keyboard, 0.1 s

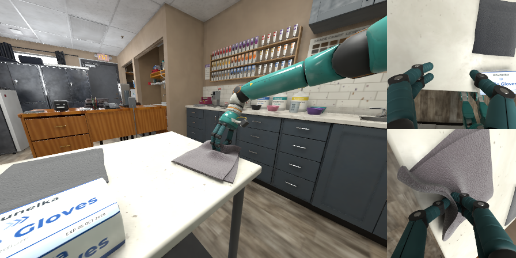R 99 197 480, -40 88 -25, -75 -47 -46, 2, tips 0 -11 146, 12 6 148, -12 9 148. L -474 -35 17, -19 96 22, 76 0 65, 70, tips 0 44 146, 12 -42 147, -12 -43 147. Head -40 14. Camera 1082, 0 25 97, 100 0 0

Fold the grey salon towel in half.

R> d2 w1 e2 x2 L> x1
